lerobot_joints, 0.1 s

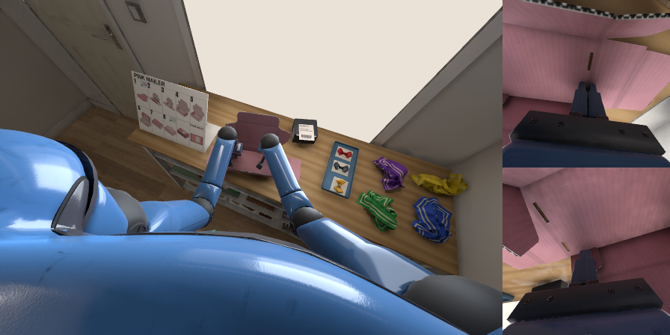R joints -31 24 69 -11 -73 37, 593 51 41, 38 3 -92, 6 100 5, 0. L joints 0 12 85 -1 -86 1, 553 219 17, 19 1 -98, -3 100 0, 7. Torso joints 757. Camera 91 15 824, 45 11 -88, 24 -97 0
{"right_j1.pos": -31.4, "right_j2.pos": 24.2, "right_j3.pos": 69.0, "right_j4.pos": -10.7, "right_j5.pos": -73.2, "right_j6.pos": 36.8, "right_grip.pos": 0, "left_j1.pos": 0.2, "left_j2.pos": 12.1, "left_j3.pos": 84.8, "left_j4.pos": -0.5, "left_j5.pos": -86.1, "left_j6.pos": 1.5, "left_grip.pos": 7, "t1.pos": 757.3}

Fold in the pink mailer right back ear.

{"right_j1.pos": -31.3, "right_j2.pos": 23.7, "right_j3.pos": 69.8, "right_j4.pos": -10.8, "right_j5.pos": -73.4, "right_j6.pos": 34.7, "right_grip.pos": 0, "left_j1.pos": 0.3, "left_j2.pos": 12.1, "left_j3.pos": 83.8, "left_j4.pos": -0.3, "left_j5.pos": -85.2, "left_j6.pos": 1.5, "left_grip.pos": 7, "t1.pos": 756.8}
